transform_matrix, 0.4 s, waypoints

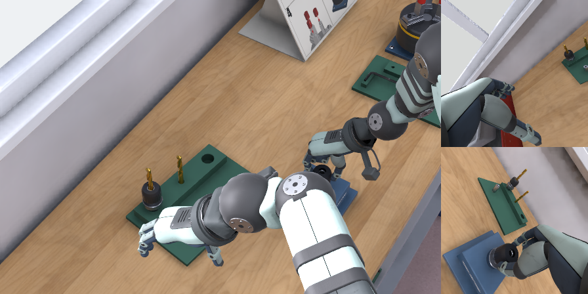R 395 -409 97, 1 0 -100, 100 0 1, 20, tips 14 16 105, 13 60 105, 6 37 53, -8 36 47. L 508 -18 347, 0 0 -100, -100 0 0, 81, tips 13 10 103, 18 -89 104, 3 -89 105, -11 -90 102. Base. Camera 258 470 1229, 23 -59 -77, -94 -35 -1
right matrix: -0.004 1.000 0.007 0.395 1.000 0.004 -0.001 -0.409 -0.001 0.007 -1.000 0.097; gripper: 0.020; thumb: 0.014 0.016 0.105; index: 0.013 0.060 0.105; middle: 0.006 0.037 0.053; ring: -0.008 0.036 0.047
left matrix: 0.000 -1.000 -0.001 0.508 -1.000 0.000 0.002 -0.018 -0.002 0.001 -1.000 0.347; gripper: 0.081; thumb: 0.013 0.010 0.103; index: 0.018 -0.089 0.104; middle: 0.003 -0.089 0.105; ring: -0.011 -0.090 0.102
base: 0.000 0.000 0.000

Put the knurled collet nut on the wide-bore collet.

right matrix: -0.002 1.000 -0.002 0.395 1.000 0.002 -0.006 -0.409 -0.006 -0.002 -1.000 0.097; gripper: 0.022; thumb: 0.014 0.012 0.105; index: 0.013 0.064 0.105; middle: 0.006 0.037 0.055; ring: -0.008 0.035 0.048
left matrix: 0.000 -1.000 -0.001 0.509 -1.000 0.000 0.001 -0.018 -0.001 0.001 -1.000 0.347
